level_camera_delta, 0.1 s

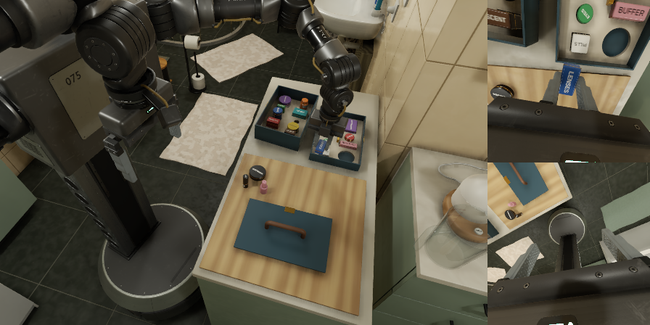R -157 408 367, 0 100 0, -50 0 -86, 110. L 266 761 719, 0 100 0, 91 0 -42, 27. Camera 868, 0 77 64, 100 0 0

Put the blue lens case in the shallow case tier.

R500500500 L527500546500496500474
